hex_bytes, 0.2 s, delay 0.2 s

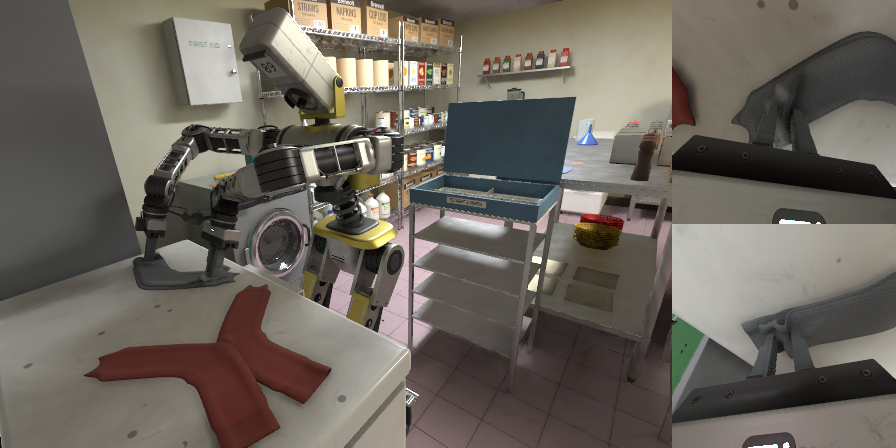R -582 394 900, -27 94 -20, 58 0 -82, 21. L -349 394 780, -28 91 -30, -73 0 68, 20. Base. Camera 1266, -2 34 94, 100 6 0

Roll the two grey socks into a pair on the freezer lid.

8007CB800801809801B778057D380E80A804809B90800800800
